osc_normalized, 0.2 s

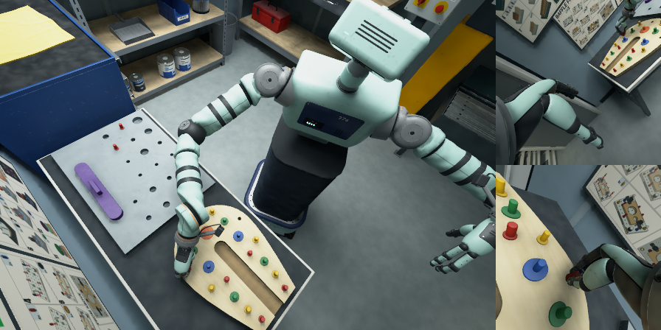R 678 -247 46, 4 6 -100, 100 3 4, 4, tips 12 30 105, 18 48 106, 3 46 105. L 459 306 322, 0 0 -100, -91 42 0, 81, tips 13 10 103, 18 -89 104, 3 -90 105. Base. Camera 743 -134 794, -54 -8 -84, -34 93 13

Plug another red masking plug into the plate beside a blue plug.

[0.000, 0.000, 0.000, 0.000, 0.000, 0.000, 0.92, -0.012, -0.071, 0.018, 0.006, 0.060, 0.019, -0.001, 0.016, 0.005, -0.002, -0.002, 0.002, 0.000, 0.000, 0.000, -1.00, 0.000, 0.000, 0.000, 0.000, 0.000, 0.000, 0.000, 0.000, 0.000, 0.000, 0.000, 0.000]
